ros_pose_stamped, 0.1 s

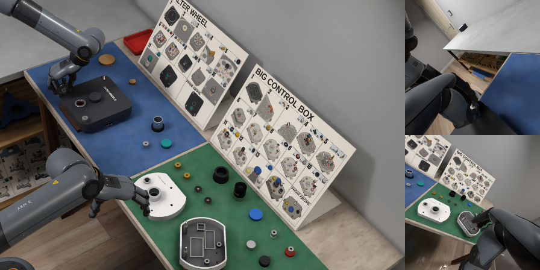R 465 -317 1095, 0 0 -100, 100 0 0, 96, tips 17 -13 122, 29 106 123, 6 107 125, -18 107 121. L 443 330 929, 1 -1 -100, 100 -10 1, 11, tips 17 -33 123, 25 -62 124, 6 -60 124, -14 -43 56. Base. Camera 291 -1117 2180, 30 64 -71, 93 -35 8
right_pose: {position: {x: 0.4647, y: -0.3174, z: 1.0951}, orientation: {x: -0.707, y: -0.707, z: 0.000, w: 0.000}}
right_gripper: {position: 0.0960}
right_thumb: {thumb_x: 0.0168, thumb_y: -0.0126, thumb_z: 0.1220}
right_index: {index_x: 0.0291, index_y: 0.1060, index_z: 0.1235}
right_middle: {middle_x: 0.0056, middle_y: 0.1069, middle_z: 0.1246}
right_ring: {ring_x: -0.0180, ring_y: 0.1068, ring_z: 0.1211}
left_pose: {position: {x: 0.4429, y: 0.3296, z: 0.9288}, orientation: {x: 0.740, y: 0.673, z: 0.000, w: 0.006}}
left_gripper: {position: 0.0114}
left_thumb: {thumb_x: 0.0166, thumb_y: -0.0332, thumb_z: 0.1229}
left_index: {index_x: 0.0249, index_y: -0.0621, index_z: 0.1242}
left_middle: {middle_x: 0.0056, middle_y: -0.0601, middle_z: 0.1238}
left_ring: {ring_x: -0.0136, ring_y: -0.0431, ring_z: 0.0562}
base: {forward: 0.0000, left: 0.0000, turn_left: 0.000}

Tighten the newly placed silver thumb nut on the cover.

right_pose: {position: {x: 0.4645, y: -0.3171, z: 1.0953}, orientation: {x: -0.707, y: -0.707, z: 0.000, w: 0.000}}
left_pose: {position: {x: 0.4430, y: 0.3296, z: 0.9287}, orientation: {x: 0.814, y: 0.581, z: 0.000, w: 0.005}}
left_gripper: {position: 0.0000}
left_thumb: {thumb_x: 0.0170, thumb_y: -0.0420, thumb_z: 0.1204}
left_index: {index_x: 0.0241, index_y: -0.0554, index_z: 0.1218}
left_middle: {middle_x: 0.0056, middle_y: -0.0555, middle_z: 0.1220}
left_ring: {ring_x: -0.0134, ring_y: -0.0432, ring_z: 0.0563}
